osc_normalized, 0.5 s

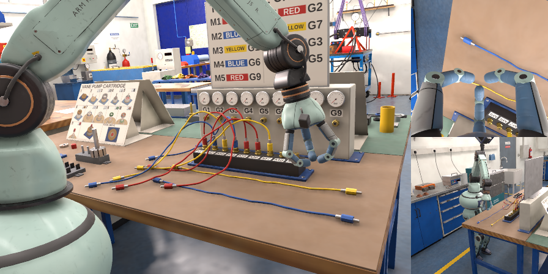R 401 -388 911, 2 -23 -97, 15 96 -22, 20, tips 0 -18 132, 16 9 132, -16 9 132. Base. Camera -315 -592 1179, 80 55 -25, 55 -83 -9

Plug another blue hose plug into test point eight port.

[-0.179, -0.216, -0.291, -0.251, 0.099, 0.104, 0.72, 0.000, 0.000, 0.000, 0.000, 0.000, 0.000, 0.000, 0.000, 0.000, 0.000, 0.000, 0.000]
